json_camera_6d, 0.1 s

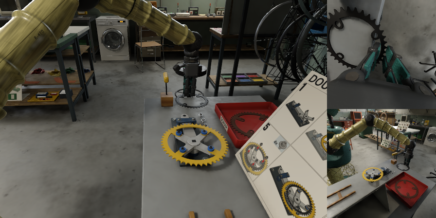R 123 -83 1012, 0 88 48, -9 -48 87, 16. Base. Camera 1312, 0 -87 -48
{"arm": {"position": [0.123, -0.083, 1.012], "rotation": [-0.996, 0.043, -0.082, -0.092, -0.481, 0.872], "gripper": 0.016}, "base": [0.000, 0.000, 0.000]}

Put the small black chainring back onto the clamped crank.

{"arm": {"position": [0.122, -0.088, 1.009], "rotation": [-0.996, 0.043, -0.081, -0.092, -0.480, 0.872], "gripper": 0.000}, "base": [0.000, 0.000, 0.000]}
